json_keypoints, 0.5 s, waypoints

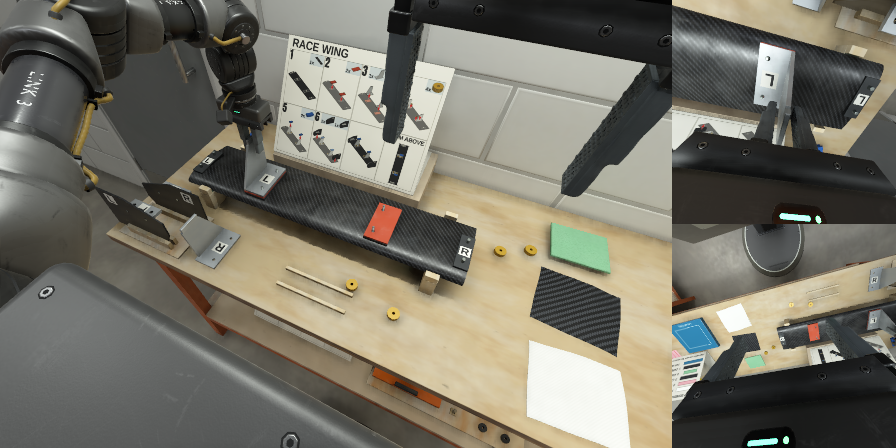R 316 22 542, 0 0 -100, 0 100 0, 110. L 596 491 182, 0 0 -100, -2 100 0, 22. Base. Head 26 52. Camera 118 33 679, 55 27 -79, 44 -90 0
{"right": {"points": [315.8, 22.3, 662.1, 315.7, -42.7, 542.1, 315.9, 87.3, 542.1]}, "left": {"points": [595.6, 491.0, 301.6, 595.3, 512.0, 181.6, 596.0, 470.1, 181.6]}, "base": [0.0, 0.0, 0.000], "head": [0.455, 0.908]}

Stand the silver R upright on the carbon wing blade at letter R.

{"right": {"points": [360.1, -3.1, 609.6, 345.5, -59.2, 487.8, 368.5, 61.5, 491.5]}, "left": {"points": [594.0, 490.3, 333.4, 593.8, 511.5, 213.4, 594.5, 469.6, 213.3]}, "base": [0.2, 0.0, 0.000], "head": [0.453, 0.907]}
